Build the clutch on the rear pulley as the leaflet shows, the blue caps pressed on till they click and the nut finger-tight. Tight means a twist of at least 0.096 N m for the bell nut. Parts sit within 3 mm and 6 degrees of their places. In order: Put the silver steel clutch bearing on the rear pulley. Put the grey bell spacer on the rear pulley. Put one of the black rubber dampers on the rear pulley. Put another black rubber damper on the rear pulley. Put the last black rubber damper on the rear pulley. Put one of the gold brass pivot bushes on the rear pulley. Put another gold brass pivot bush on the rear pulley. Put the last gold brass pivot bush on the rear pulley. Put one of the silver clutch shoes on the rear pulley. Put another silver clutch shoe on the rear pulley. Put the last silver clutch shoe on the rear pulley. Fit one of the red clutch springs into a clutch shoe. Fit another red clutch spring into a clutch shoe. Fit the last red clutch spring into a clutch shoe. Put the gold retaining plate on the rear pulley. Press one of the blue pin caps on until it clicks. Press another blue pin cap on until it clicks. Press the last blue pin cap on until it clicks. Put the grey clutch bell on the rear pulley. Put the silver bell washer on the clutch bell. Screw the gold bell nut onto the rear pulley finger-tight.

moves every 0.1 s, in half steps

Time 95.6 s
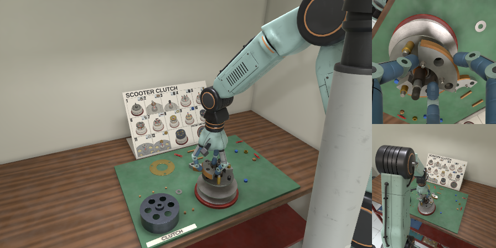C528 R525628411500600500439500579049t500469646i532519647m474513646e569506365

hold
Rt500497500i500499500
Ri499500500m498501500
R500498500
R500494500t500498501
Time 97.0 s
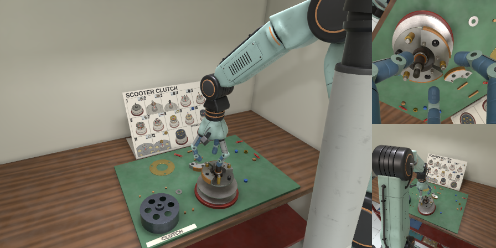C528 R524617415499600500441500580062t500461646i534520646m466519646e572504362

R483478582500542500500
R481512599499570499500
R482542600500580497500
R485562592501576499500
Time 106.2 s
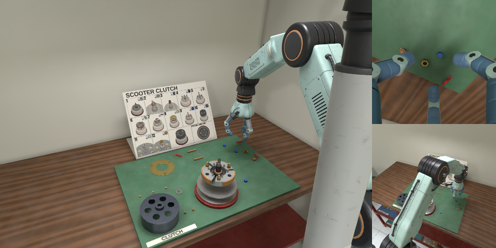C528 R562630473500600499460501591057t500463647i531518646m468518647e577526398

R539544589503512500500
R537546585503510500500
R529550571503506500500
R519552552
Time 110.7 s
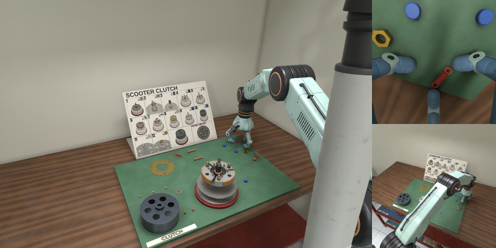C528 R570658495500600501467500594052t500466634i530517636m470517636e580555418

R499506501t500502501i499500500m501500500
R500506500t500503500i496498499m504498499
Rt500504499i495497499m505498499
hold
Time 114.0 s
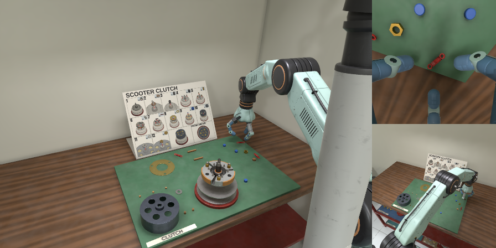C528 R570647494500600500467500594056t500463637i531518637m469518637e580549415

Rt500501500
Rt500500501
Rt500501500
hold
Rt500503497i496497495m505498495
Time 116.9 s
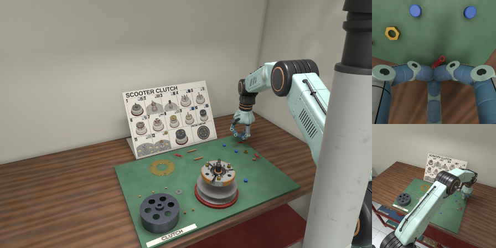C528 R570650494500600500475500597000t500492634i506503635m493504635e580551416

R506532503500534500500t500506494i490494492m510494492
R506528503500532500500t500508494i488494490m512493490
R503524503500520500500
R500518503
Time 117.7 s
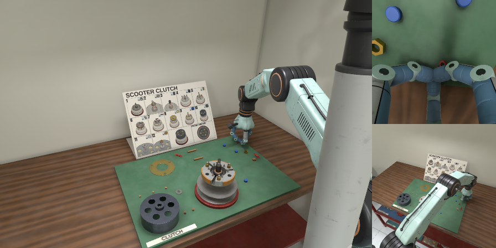C528 R571657495500600500494500600000t500493632i505502633m494503633e580556418

R500508506500500500500
R500508506
hold
R500506500
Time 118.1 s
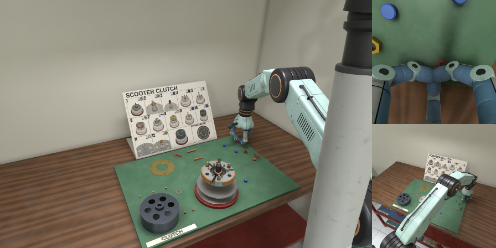C528 R571657496500600500494500600000t500493632i505502633m494503633e580557419

R500500500
R499492501
R500482500
R500474497
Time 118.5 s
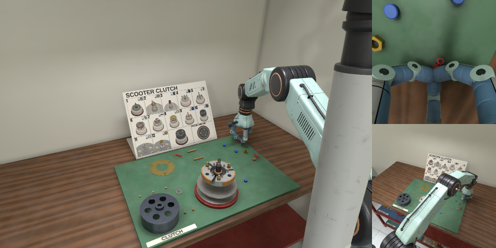C528 R571654496500600500494500600000t500493632i506502633m494503633e580556418

R500482497
hold
hold
R497476500
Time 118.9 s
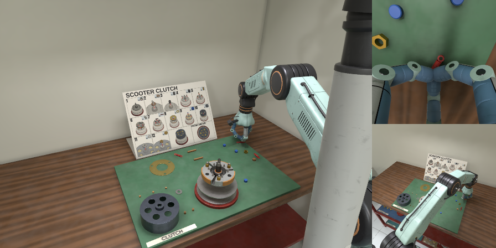C528 R571652496500600500494500600000t500493632i506502633m494503633e580554417

R497454497i489494492
R500460489t500499499i497499497m503499497
R501484482t500484503i513508503m487508503
R501504487t500478504i524515504m476514504
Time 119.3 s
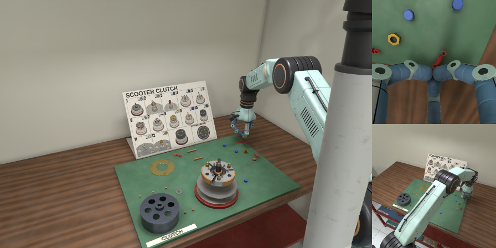C528 R571646493500600500494500600010t500484634i510505634m490506634e580548415

R500518494t500476504i524515504m476514504
R500514500t500484502
Rt500492501i507504500
hold
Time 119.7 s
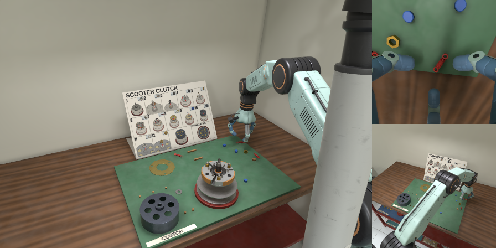C528 R571648493500600500494500600055t500464637i531518637m469518637e580549415

hold
R503520500
R506538500
R506542500
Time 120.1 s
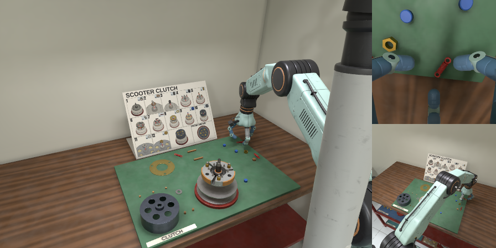C528 R572653493500600500494500600055t500464637i531518637m469518637e580551416

R503536500
R501526499
R500512500
hold
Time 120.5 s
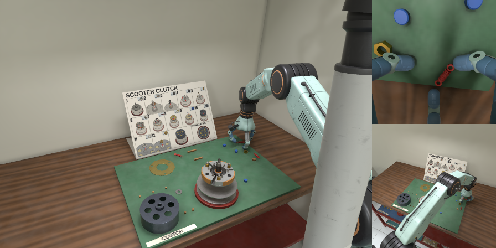C528 R572657493500600500494500600055t500464637i531518637m469518637e580554417

R500502500
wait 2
R497502500
R494502500t500502499i499499498m502499498
R494504500t500503499i497498499m503498499
R497506500t500505498i495497498m506497498
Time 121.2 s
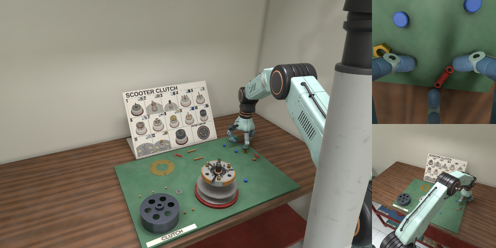C528 R571658493500600500494500600053t500465636i530517636m470517636e580554417

R500508500i495497499
R500508500
R500508500t500502499i498499499
R500508500m502499499
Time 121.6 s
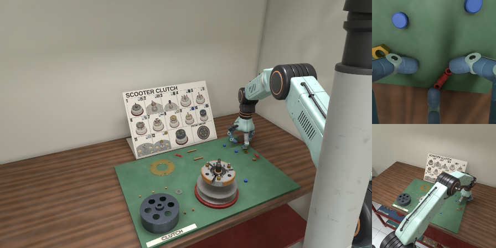C528 R571658493500600500494500600045t500469635i526515635m473515635e580554417

Rt500501499
R500506500t500503497i497499496m504498496
R500506500i496499496
Rt500505498i494497497m506497497
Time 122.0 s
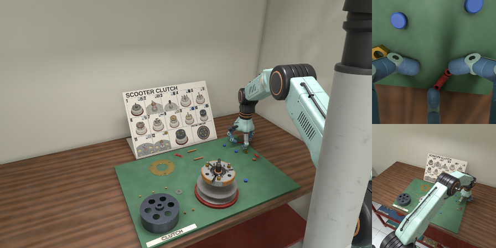C528 R571659493500600500494500600041t500472632i525514632m474514632e580555418

Rt500504499m506497498
hold
R500502500t500502500
Ri495499499
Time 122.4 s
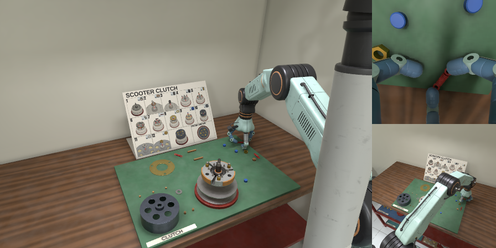C528 R571659493500600500494500600036t500476631i524512632m475512631e580555418

hold
hold
hold
R500498500
R500492500
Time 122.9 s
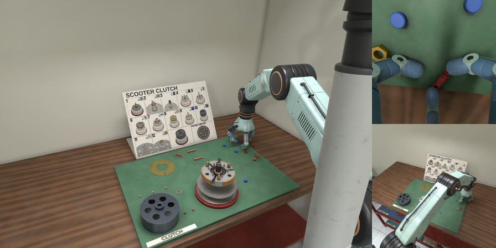C528 R571659493500600500494500600035t500476631i524512632m475512632e580554418

R500486500
R499480499t500498501i499501500m502502501
R499474499
R499472501t500498501i498502500m502502501
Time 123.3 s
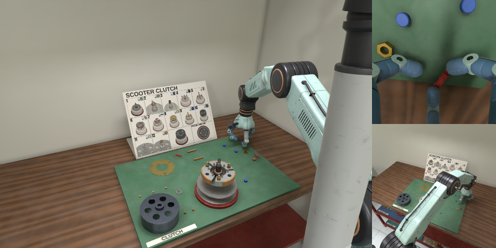C528 R571654493500600500494500600036t500475632i524512632m476513633e580552416

R499482501
Ri497501500m503501500
hold
hold
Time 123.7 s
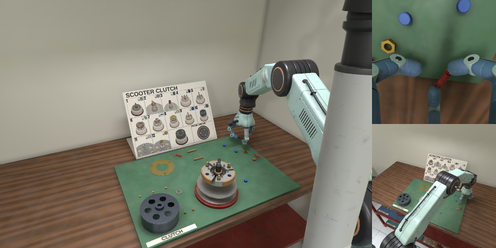C528 R571652493500600500494500600038t500474632i524514633m476514634e580551416

R500496500m504499499
R499478496i497499499
R494458486i496499499m504498498
R484444462
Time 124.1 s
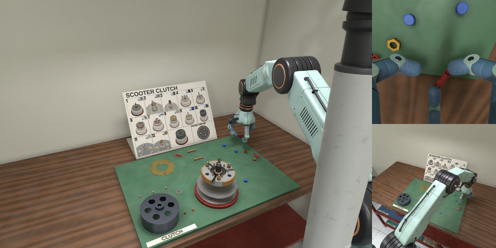C528 R570647492500600500494500600038t500474632i524514633m477514634e580547414

R473438439
R464442420500504500500
R460454407500508500500i495499498m505499498
R457464404499510499500
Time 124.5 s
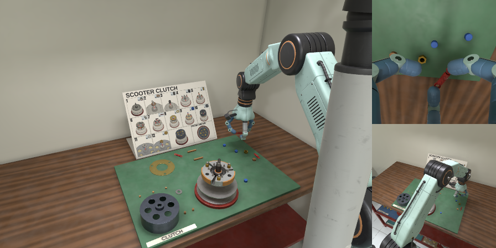C528 R563635476500600501497499600037t500474632i524514634m476513633e577529401

R454468404497510500500i495498497m505499497
R454470404497510500500
R456468403497510500500
R460466404497510500500i494499497
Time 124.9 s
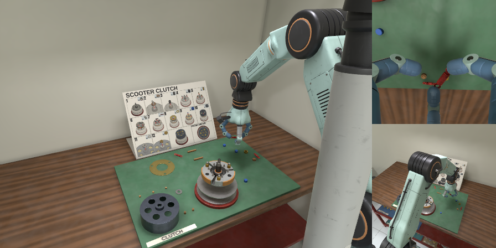C528 R553628454500600501504499600037t500474632i524513633m477513633e574516386

R461466405499510501500
R460466407499510501500
R459466405497512500500m506499497
R456468405497512500500
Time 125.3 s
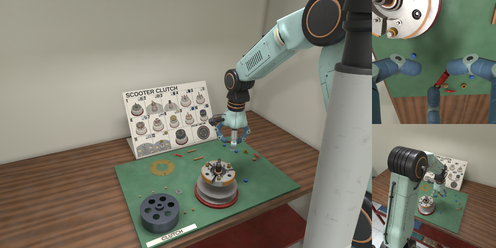C528 R545621433500600501513499599037t500474632i523512633m476513633e575506370

R456472408497510500500i494500497
R460480413497508500500i493500498
R464490422499506501500m507499498
R470500437499504501500
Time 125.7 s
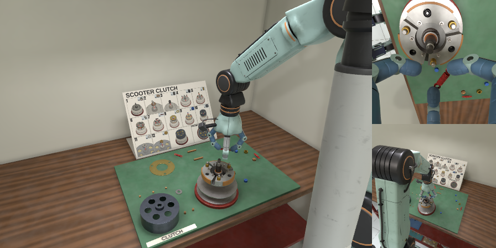C528 R536616415500600501519499598037t500474632i524513633m476513632e577501358

R476508448
R480520458
R483532463i492500497
R487544473
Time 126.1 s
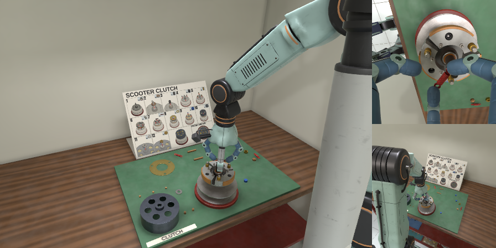C528 R531621404500600501519499598037t500474632i523513633m477513633e576501356

R493546484m508499497
R497540494
R499530499
R500516500i492499496
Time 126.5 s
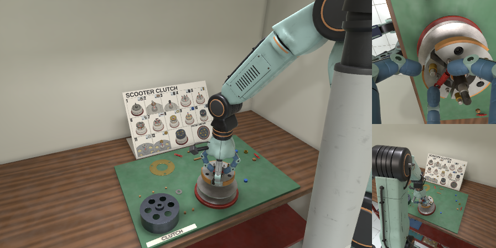C528 R530629402500600500519500598037t500474632i523514633m476513633e572503360

hold
R500500500i492498496
Rm509499496
hold
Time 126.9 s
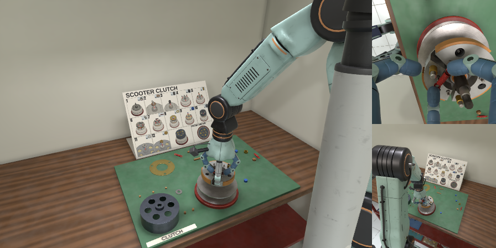C528 R530630402500600500519500598037t500474632i523513633m476513633e572503360

R497504500500498500500i491499496
R496508501m509500496
R497508500500498500500
R499508499
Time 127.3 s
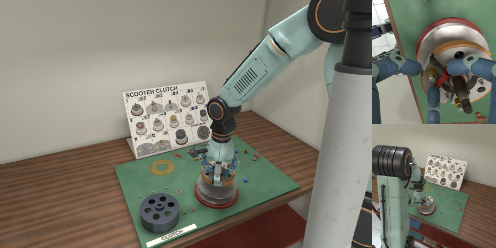C528 R530631402500600500518500598037t500474632i523513633m477513633e571504361

R500508500
R500508500m510499495
hold
Ri490499496
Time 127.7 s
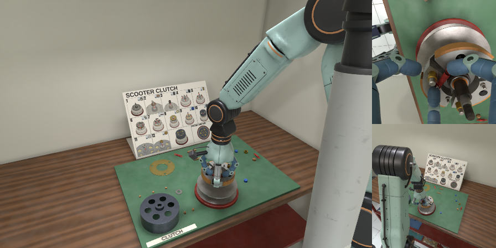C528 R530633402500600500518500598037t500474632i523513633m477513633e570504362

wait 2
Rt500493501i496502497m504502497
Ri497503497m503503497
Ri498503497m502503497
Ri499502498m502502498
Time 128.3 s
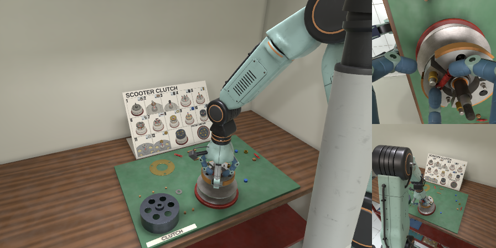C528 R530633402500600500518500598043t500468633i524515631m476516631e570504362

Rt500498502i502503503m499503503
R499496501i503503504m497503504
Ri504503505m496504505
Ri504501503m496501503
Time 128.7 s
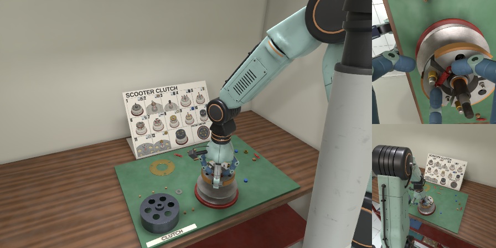C528 R529632402500600500518500598049t500466635i526518635m474519635e570504362

Ri504499501m496499501
hold
Rm498499500
R503488500
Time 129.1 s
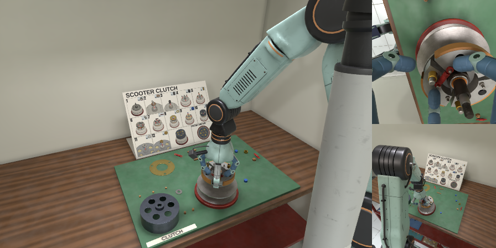C528 R529632402500600500518500598053t500466635i530517636m470518636e570504362

R504464501
R511442508t500499501
R521428524
R537438542499490499500t500499501i501501502m499501502
